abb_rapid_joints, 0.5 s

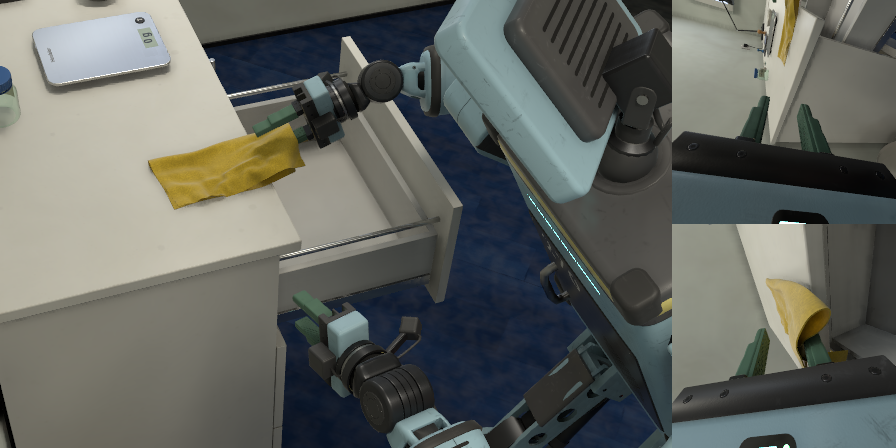R joints -28 32 49 119 96 -25 -134, 335 -565 864, 94 0 -34, -34 0 -94, 39. L joints 72 17 -75 108 -139 23 -83, 418 -172 898, 21 -95 -21, -4 20 -98, 36. Torso joints 400. Camera 813 730 2064, -30 -64 -71, -93 37 6
T_ROB_R: MoveAbsJ [-27.7,32.0,49.4,119.3,96.0,-25.2,-134.2], vmax, fine, tool0;
T_ROB_R: g_MoveTo 39.1;
T_ROB_L: MoveAbsJ [71.9,17.3,-74.9,107.7,-139.0,22.9,-82.8], vmax, fine, tool0;
T_ROB_L: g_MoveTo 35.9;
Set_torso [399.9];

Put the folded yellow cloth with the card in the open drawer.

T_ROB_R: MoveAbsJ [-27.8,32.1,49.5,119.5,95.9,-25.2,-134.0], vmax, fine, tool0;
T_ROB_R: g_MoveTo 20.1;
